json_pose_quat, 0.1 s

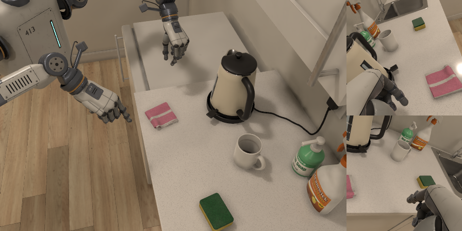R 411 -73 1101, -3 10 -100, 97 25 0, 71, tips 15 -12 123, 15 106 124, 6 43 74, -10 40 66, -22 39 60. L 399 272 1060, -9 -23 -97, -94 35 0, 11, tips 16 -28 124, 15 -66 125, 7 -43 74, -10 -40 66, -22 -39 59. Camera 869 -461 1782, -34 55 -77, 85 53 0
{"right": {"position": [0.411, -0.073, 1.101], "rotation": [0.039, -0.612, -0.789, -0.030], "gripper": 0.071, "thumb": [0.015, -0.012, 0.123], "index": [0.015, 0.106, 0.124], "middle": [0.006, 0.043, 0.074], "ring": [-0.010, 0.040, 0.066], "little": [-0.022, 0.039, 0.060]}, "left": {"position": [0.399, 0.272, 1.060], "rotation": [0.101, 0.564, -0.816, 0.071], "gripper": 0.011, "thumb": [0.016, -0.028, 0.124], "index": [0.015, -0.066, 0.125], "middle": [0.007, -0.043, 0.074], "ring": [-0.010, -0.040, 0.066], "little": [-0.022, -0.039, 0.059]}}

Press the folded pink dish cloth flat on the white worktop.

{"right": {"position": [0.412, -0.072, 1.100], "rotation": [0.039, -0.611, -0.790, -0.027], "middle": [0.006, 0.044, 0.074], "little": [-0.021, 0.039, 0.060]}, "left": {"position": [0.399, 0.272, 1.061], "thumb": [0.016, -0.029, 0.124], "middle": [0.006, -0.043, 0.074]}}
